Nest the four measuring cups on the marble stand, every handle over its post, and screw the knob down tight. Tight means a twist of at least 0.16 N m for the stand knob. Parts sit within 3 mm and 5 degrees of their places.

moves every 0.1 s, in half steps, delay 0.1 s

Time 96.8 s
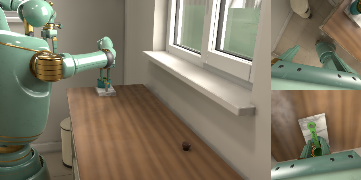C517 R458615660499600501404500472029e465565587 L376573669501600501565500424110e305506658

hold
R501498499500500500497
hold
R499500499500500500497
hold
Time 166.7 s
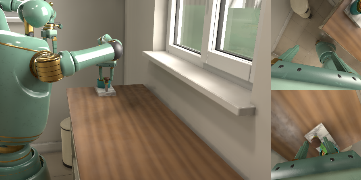C517 R462609647501600500401501514051e477553576 L376573669501600501565500424110e305507659

hold
R500500500500486500500
R500500500500440500500
R500498500500400500500
R500498500500384500500
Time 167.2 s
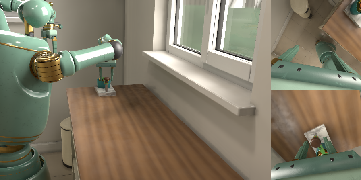C517 R462610647501600501401501484051e477552576 L376573669501600501565500424110e305507659

R500498500501380501500
R499500499501380501500
R499498499501382499500
R499498499501382499500
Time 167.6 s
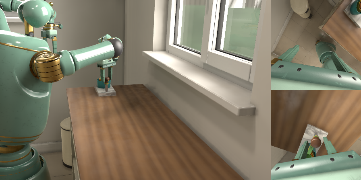C517 R461610647499600502451501413051e477550575 L376573669501600501565500424110e305507659

R500498500500382500500
R500498500500382500500
R499498499501382501500
R499498499501382501500
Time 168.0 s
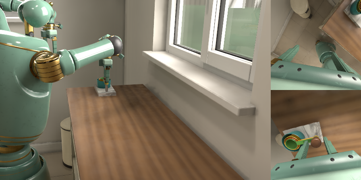C517 R461610646498600501537501407051e476547575 L376573669501600501565500424110e305507659

R500500500501380499500
R499500499501382499500
R499498499500396500500
R501498499500440500500
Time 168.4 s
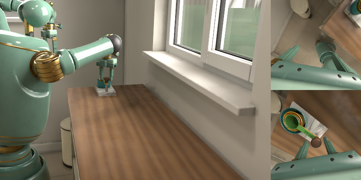C517 R461610646498600500592502460051e476546575 L376573669501600501565500424110e305507659

hold
hold
R499498499
R499498499500500500500
hold
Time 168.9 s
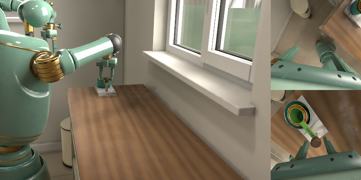C517 R462610646498600499599502486051e475545575 L376573669501600501565500424110e305507659

hold
R499500499500500500494
hold
R500498500500500500494
R500498500
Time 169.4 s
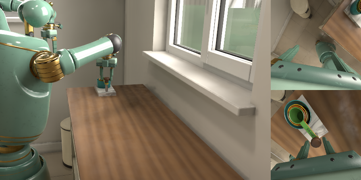C517 R462610646498600499599502486045e475545575 L376573669501600501565500424110e305507659

R499500499500500500494
R499500499
R499500499500500500494
hold
